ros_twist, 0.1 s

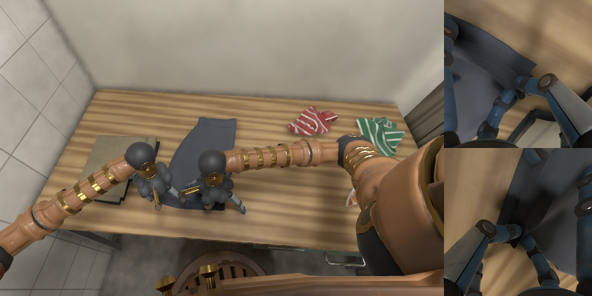R 392 -68 847, 0 0 -100, 77 -64 0, 1, tips 0 -6 175, 124 0 174, 1 15 174, -116 0 177. L 477 134 848, 3 4 -100, -77 64 0, 2, tips 0 5 176, 119 0 176, 1 -17 176, -136 0 165. Base. Head -15 57. Camera 103 -18 1662, 52 -14 -84, -26 -97 0

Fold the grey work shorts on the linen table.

right_twist: {linear: {x: 0.031, y: -0.010, z: 0.102}, angular: {x: 0.00, y: 0.00, z: 0.00}}
right_gripper: {position: 0.000}
right_thumb: {thumb_x: 0.000, thumb_y: 0.000, thumb_z: 0.000}
right_index: {index_x: 0.000, index_y: 0.000, index_z: 0.000}
right_middle: {middle_x: 0.000, middle_y: 0.000, middle_z: 0.000}
right_ring: {ring_x: 0.000, ring_y: 0.000, ring_z: 0.000}
left_twist: {linear: {x: 0.021, y: -0.010, z: 0.088}, angular: {x: 0.00, y: 0.00, z: 0.00}}
left_gripper: {position: 0.000}
left_thumb: {thumb_x: 0.000, thumb_y: 0.000, thumb_z: 0.000}
left_index: {index_x: 0.000, index_y: 0.000, index_z: 0.000}
left_middle: {middle_x: 0.000, middle_y: 0.000, middle_z: 0.000}
left_ring: {ring_x: 0.028, ring_y: 0.000, ring_z: 0.016}
cmd_vel: {linear: {x: 0.000, y: 0.000}, angular: {z: 0.00}}
head: {pan: 0.00, tilt: 0.00}
